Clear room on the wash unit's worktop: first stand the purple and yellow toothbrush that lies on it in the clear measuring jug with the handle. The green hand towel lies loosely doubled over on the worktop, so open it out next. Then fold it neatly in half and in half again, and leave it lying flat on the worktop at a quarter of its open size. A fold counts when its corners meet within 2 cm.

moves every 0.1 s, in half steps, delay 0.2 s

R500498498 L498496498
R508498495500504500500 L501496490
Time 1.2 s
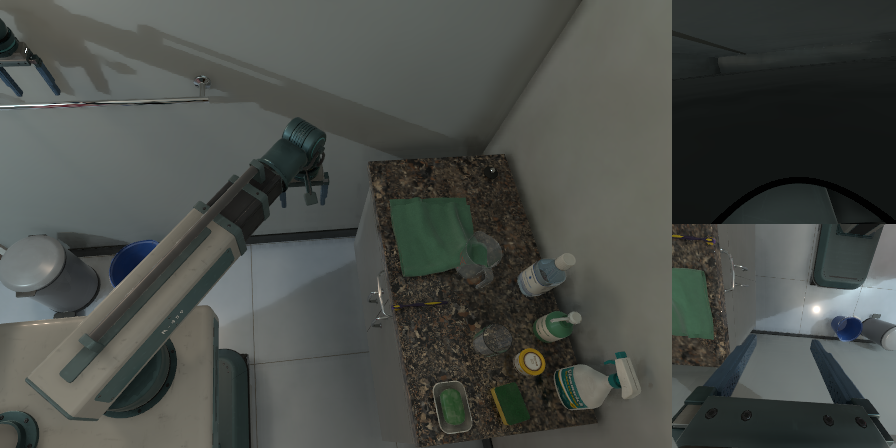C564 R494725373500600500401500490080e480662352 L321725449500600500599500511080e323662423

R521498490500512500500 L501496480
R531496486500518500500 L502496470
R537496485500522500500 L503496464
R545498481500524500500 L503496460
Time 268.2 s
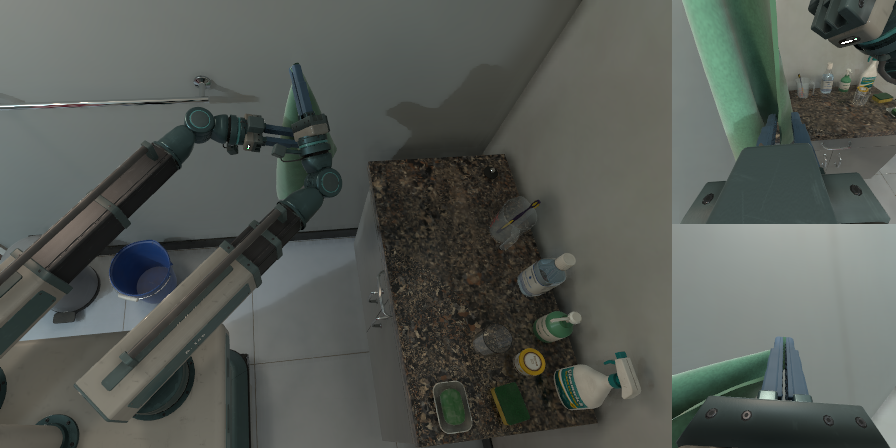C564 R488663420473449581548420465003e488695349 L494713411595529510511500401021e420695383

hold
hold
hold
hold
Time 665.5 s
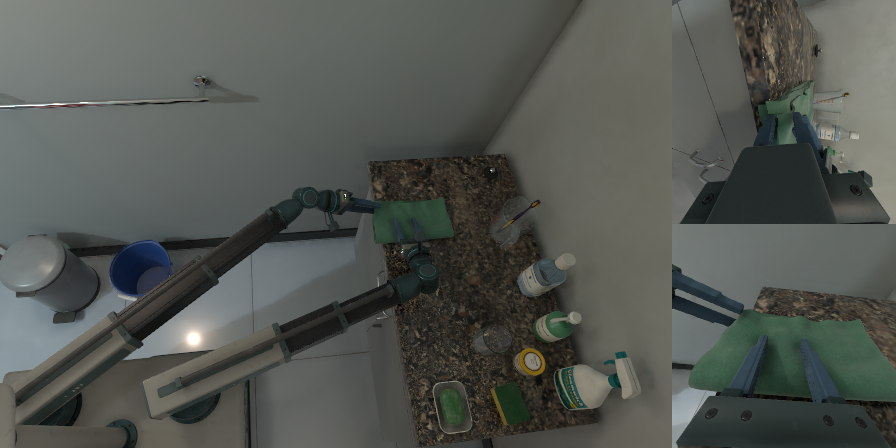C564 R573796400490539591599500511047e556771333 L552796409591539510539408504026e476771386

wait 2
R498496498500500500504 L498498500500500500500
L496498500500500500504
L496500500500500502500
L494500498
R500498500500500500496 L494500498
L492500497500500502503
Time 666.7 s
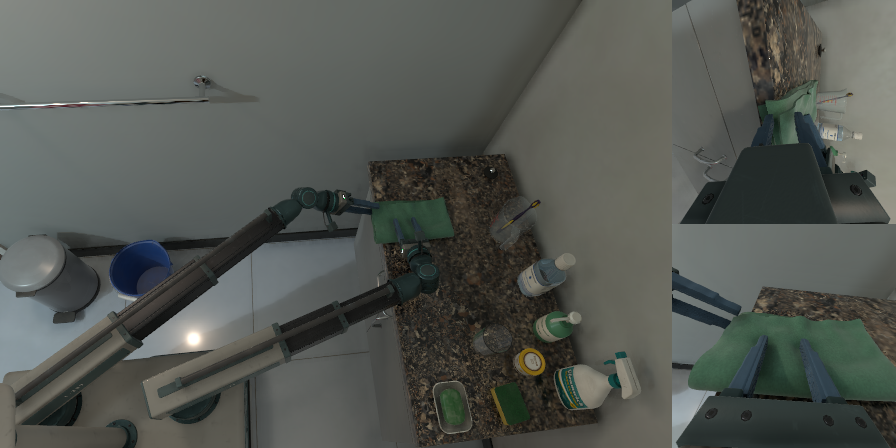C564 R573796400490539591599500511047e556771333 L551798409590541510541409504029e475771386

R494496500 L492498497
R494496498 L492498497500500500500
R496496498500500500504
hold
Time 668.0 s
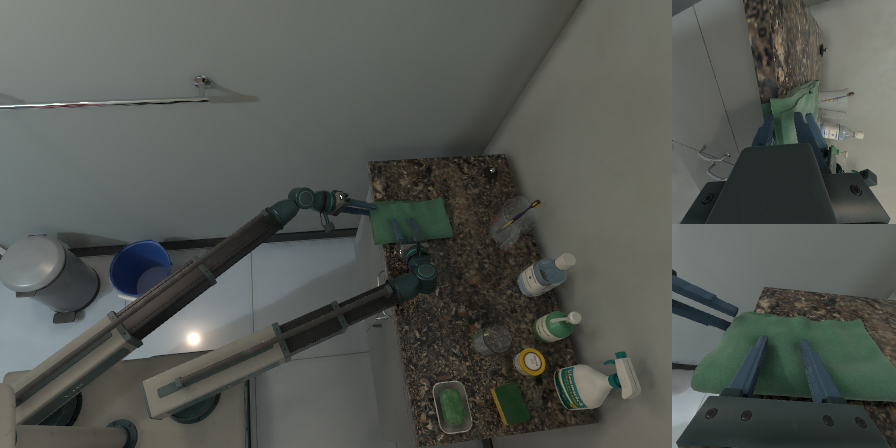C564 R572796400490539591599500511047e555771332 L549798409590542510542409505029e473771386

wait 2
R498496500500500500504 L498494498
L498492498500500498500
L498490500
L498492500500500498500
R498496498500500500504 L498492500500500498500
R500496498500500500496
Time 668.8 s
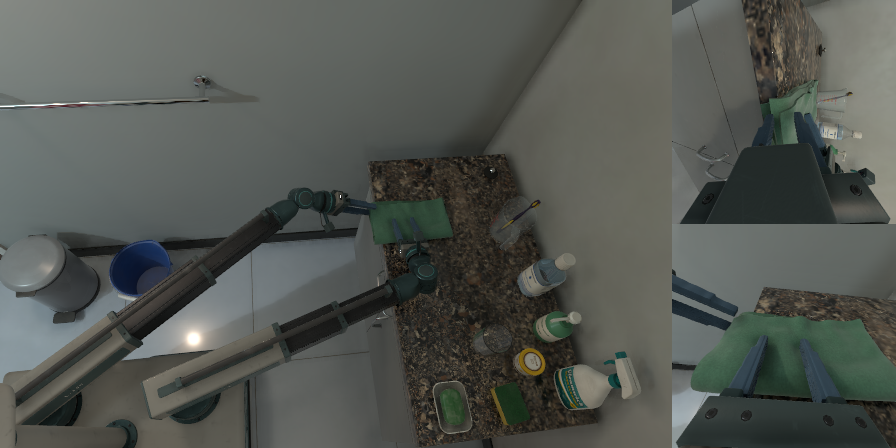C564 R572796400490539591599500511047e555771332 L549798409591541510541409505029e473771386

hold
L502496498
L504496498
L506498498
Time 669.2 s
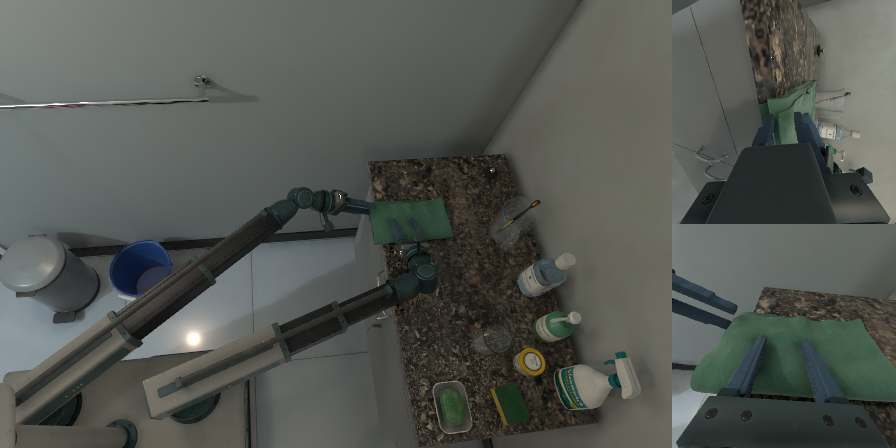C564 R572796400490539591599500511051e555771332 L548797409591540510540409505029e473771386

L504500498500500502500
L504500498
L504500500500500502500
L506500500
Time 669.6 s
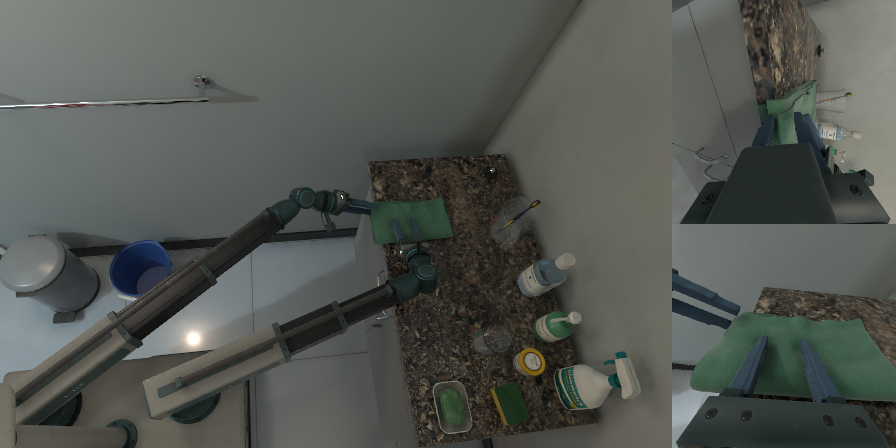C564 R572796400490539591599500511047e555771332 L550798409591541510541409505029e474771386

R498496500500500498504 L506500498
L504498498500500502500
L502498500
hold
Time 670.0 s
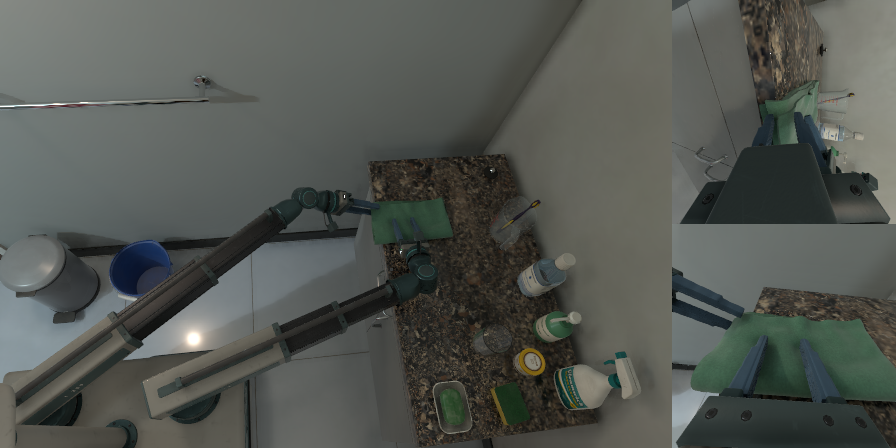C564 R572796400490539591599500511047e555771332 L551798409590542510542409505029e476771386

R498498498500500500496 L500496498
L500496498
hold
hold
hold
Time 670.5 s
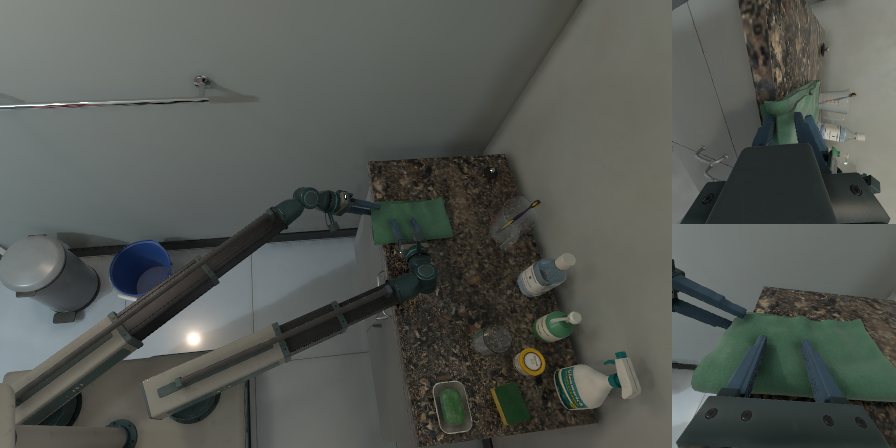C564 R572796400490540591599499511051e555771332 L552799409590543510543410505029e477771386

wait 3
L498494500500500498500
R498496500500500500504 L498492500
L498492500500500496500
L496490500
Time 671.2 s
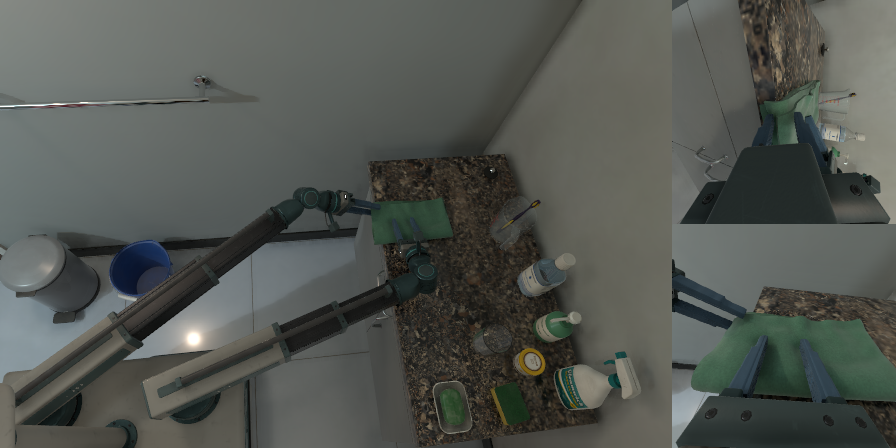C564 R572796400490540591599499511047e555771332 L552799409590543509543410505029e476771386

R498496498500500500496 L496490500502500496500
L496488498502500496500
L496488498500500494500
L496488500500500494503
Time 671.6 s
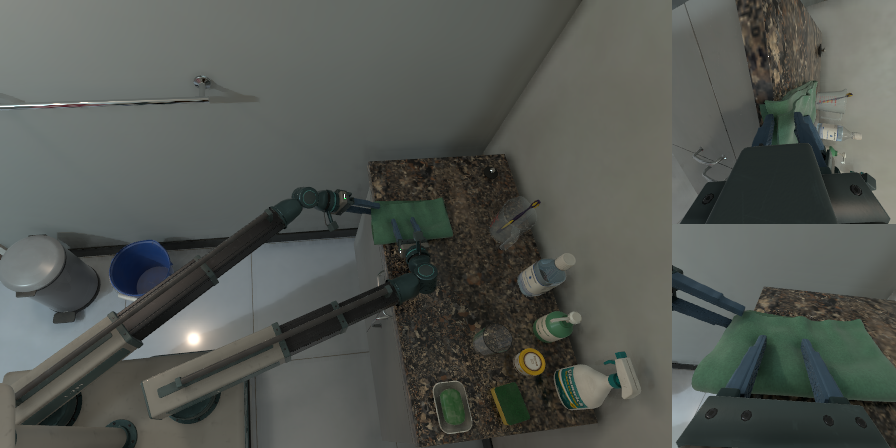C564 R572796400490540591599500511051e555771332 L551797409591541510541409505029e476771386

L498488500
L498488498500500496500
L496488498500500496500
L496488498500500496497
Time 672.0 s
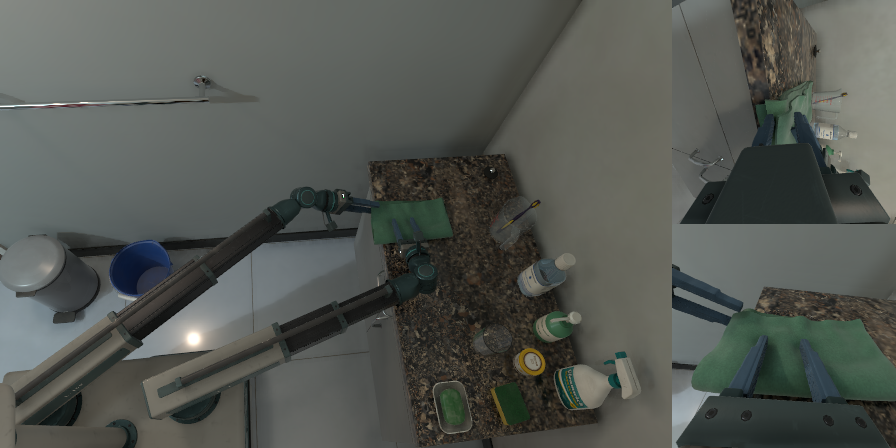C564 R572796400490540591599500511047e555771332 L551796409592538510538408504029e474771386

R500496500500500500504 L498490498500500496500
L498492498
hold
hold
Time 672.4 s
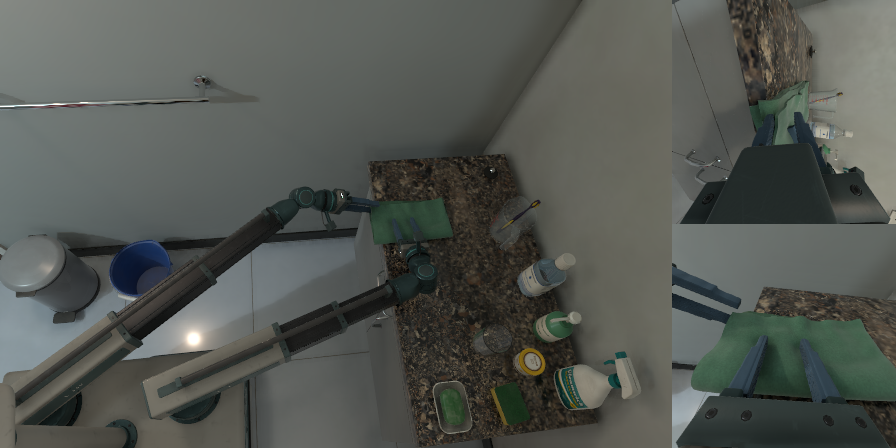C564 R572796400490540591599500511047e555771332 L551794409593536510536407504029e474771386

hold
R498496498500500500496
hold
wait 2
L498496500500500500497
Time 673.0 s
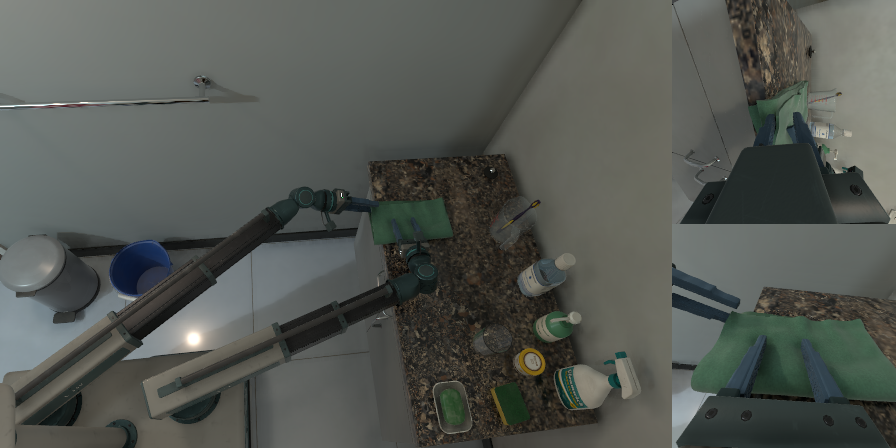C564 R572796400490539591599500511051e555771332 L551794409593536510535407504026e473771386

L498498500
L498500498500500502500
L498502498
L496502498500500502497
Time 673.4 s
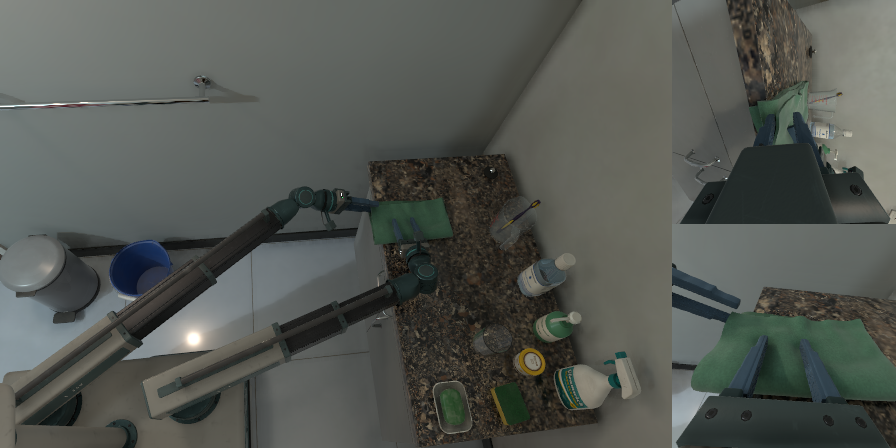C564 R572796400490540591599500511047e555771332 L551794409593536510536407504023e473771386

L496502498500500502500
R498496500500500500504 L496502498500500502497
L498502498
L498500498500500502497
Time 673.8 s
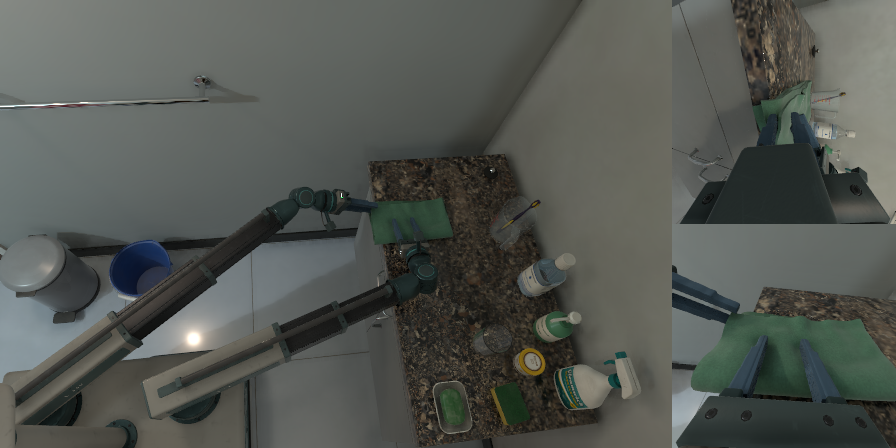C564 R572796400490539591599500511047e555771332 L550795409592538510538407504017e474771386

hold
R498496498500500500503 L498498500500500500497
R498496498500500500496
L498496500500500500497
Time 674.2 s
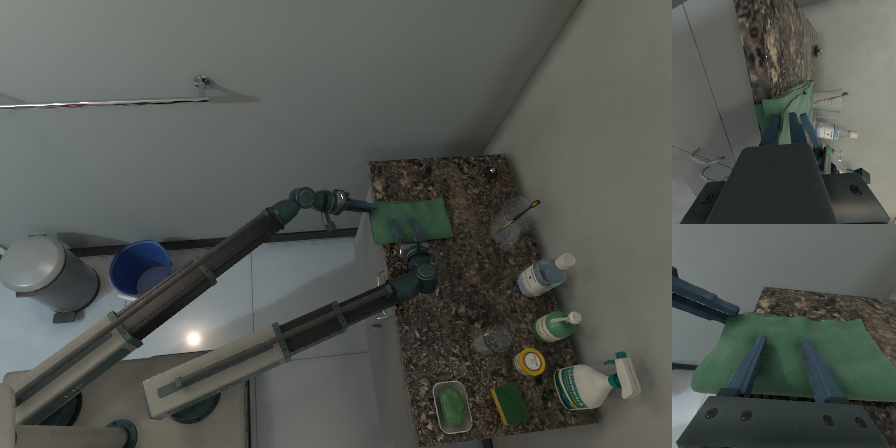C564 R572796400490540591599500511051e555771332 L550796409592539510539408505011e474771386

hold
L498496498500500500497
hold
L500496498500500498504
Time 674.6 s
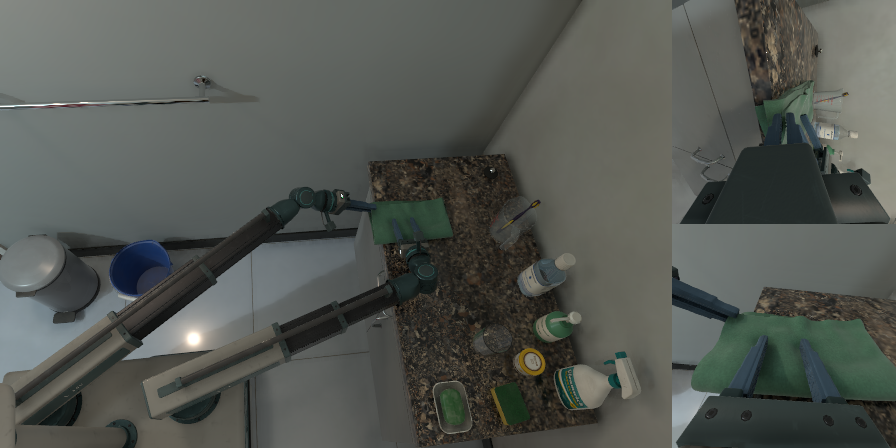C564 R572796400490539591599500511047e555771332 L550796409591539510539408505003e474771386

L500496498500500498497
R498496500500500498504
hold
L498496500502500500497
hold
R500496498500500500504 L498494498500500500500
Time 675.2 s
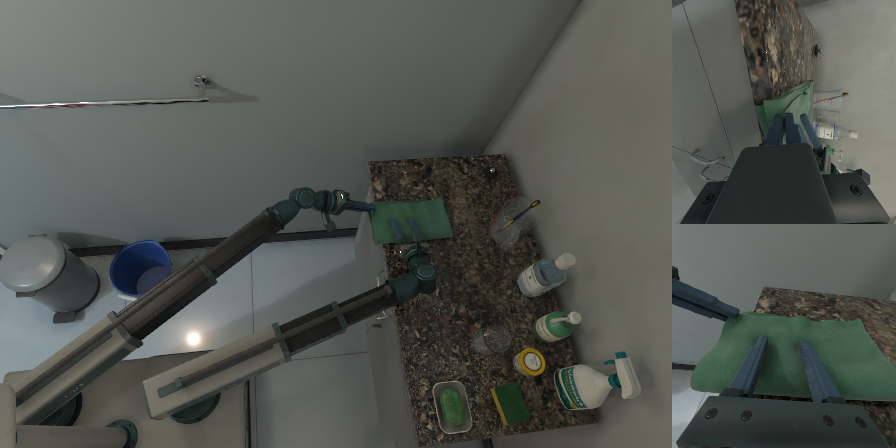C564 R572797400490539591599499511047e555772332 L550796409592539510539408505003e474772386

R500496498500500500496
R498496500 L498496498500500500506
hold
hold
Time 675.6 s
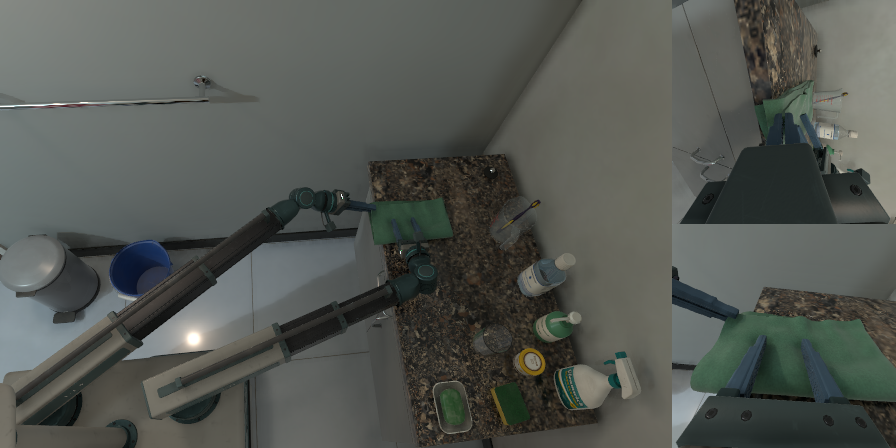C564 R572796400490539591599499511047e555771332 L550796409592539510539408504003e474771386

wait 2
R500496500500500500504 L500494500500500500492
L502492500500500498500
hold
R502496500 L500490498500500498500
R502496500500500500504 L502490498
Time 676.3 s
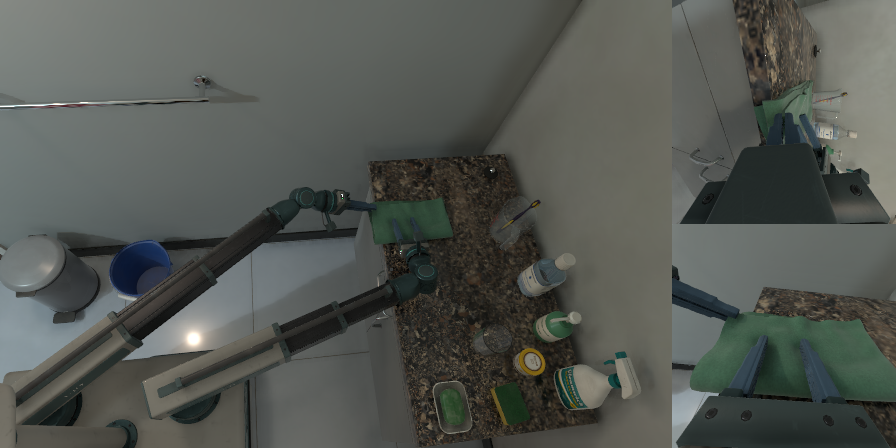C564 R572796400490539591599499511047e555771332 L550796409592538510538408504003e474771386

R502496498500500500496 L502490500500500498500
R504496498 L504490500500500498500
R506496500 L504490500500500498500
R508496501 L506492498
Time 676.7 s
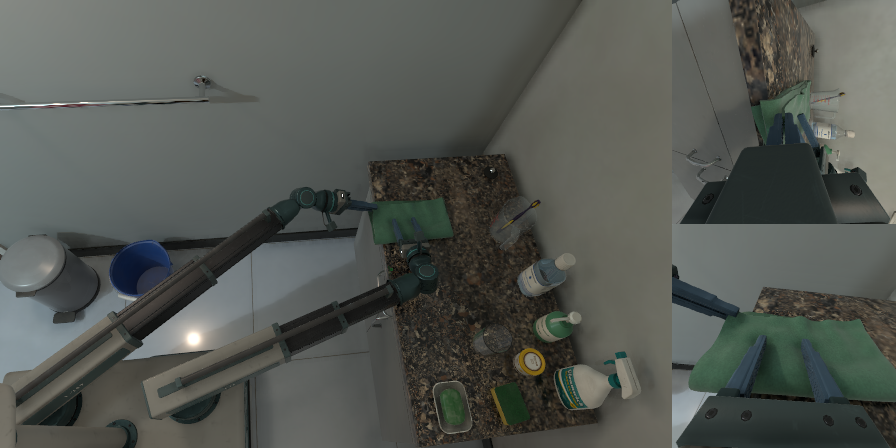C564 R573796400490539591599500511048e556771332 L551795409592537510537407504003e474771386

R508496501 L506492498502500498500
R508496501 L506492500
R508496501 L508492501500500498500
R510496501500500500504 L510492499
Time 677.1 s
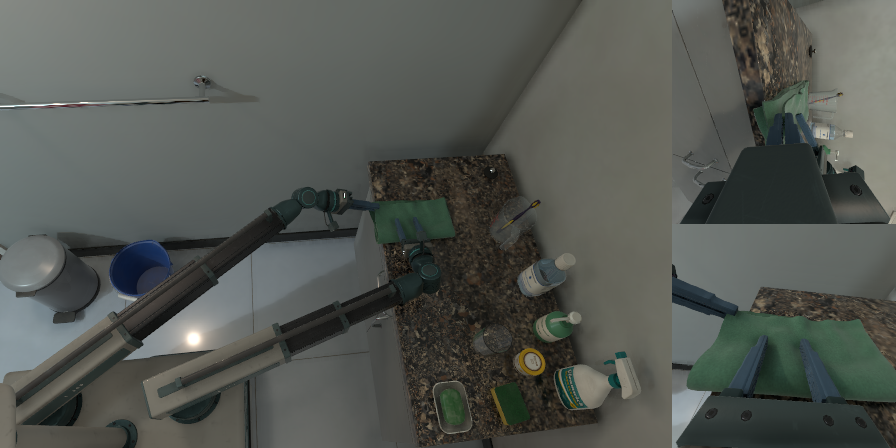C564 R575796400490539591599500511047e557771333 L553794409593536510535407504003e475771386

R510496499 L510492499
R512496499 L510492501500500498500
R512496501 L512492501
R512496501500500500496 L514494501
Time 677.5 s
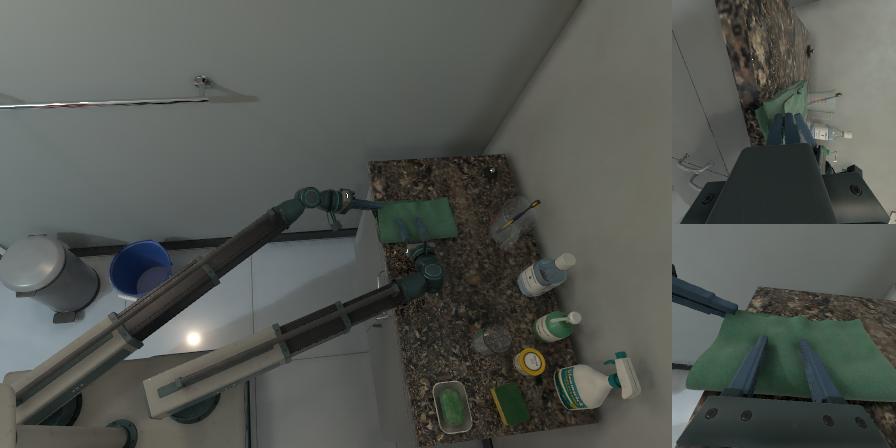C564 R577796401490539591599500511051e560771333 L555794409593535510535406504003e477771386

R514496501 L514494501
R514496501 L512494501
R512496501 L512494501
R512496499 L512494501
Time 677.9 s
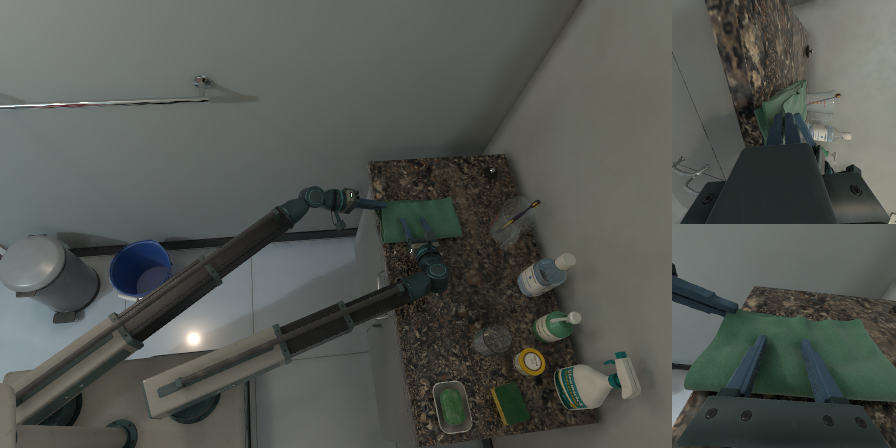C564 R580796401490539591599500511051e563771334 L558794410593534510534406504003e480771387

R512496499 L512494501500500498500
R510496501 L510494501
R508496501 L508494499
hold
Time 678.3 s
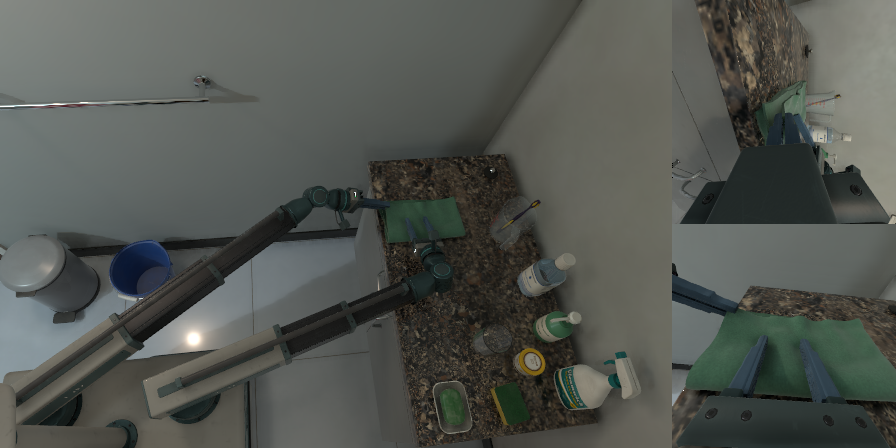C564 R583796401490539591599500511047e566771334 L561793410593534510534406504003e483771388

R500496498500502500504
hold
hold
hold
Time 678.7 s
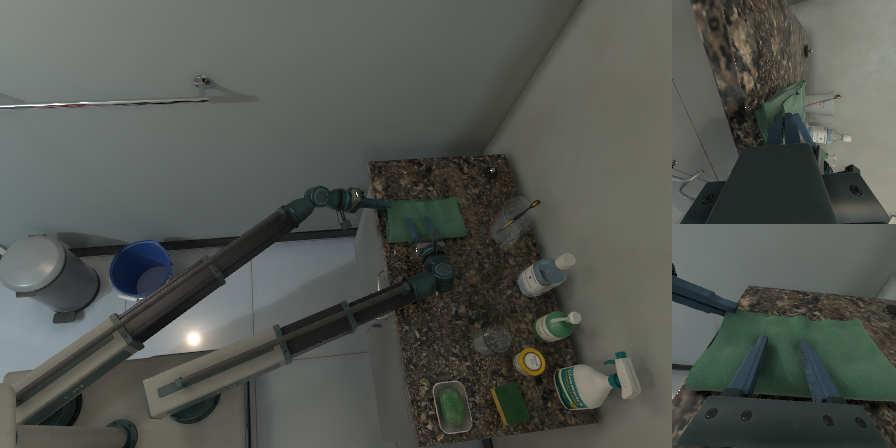C564 R584796401490539592599500511047e567771334 L562793410594534510534406504003e484771388

R498496498500500498496
hold
hold
R500490498502500500500
